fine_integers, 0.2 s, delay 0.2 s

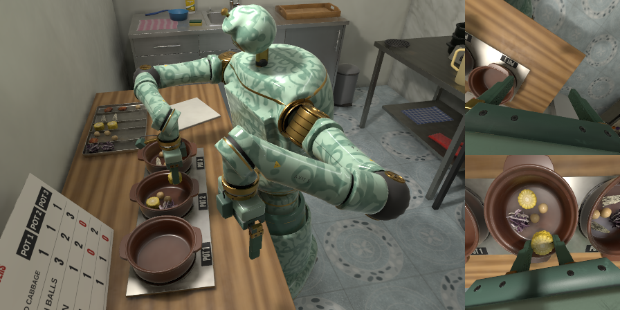R 429 22 118, 0 -1 -100, -13 -99 1, 41. L 400 421 253, 0 0 -100, 0 100 0, 110. Base. Camera 613 823 794, -35 -72 -60, -89 45 -1
42853,2207,11831,31234,-2115,-6,4071,39975,42131,25318,16,-31407,-12,11000,0,0,0

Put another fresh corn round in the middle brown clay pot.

42632,4624,6501,31315,-2514,5,3824,39971,42093,25321,16,-31411,3,11000,-13,-3,2
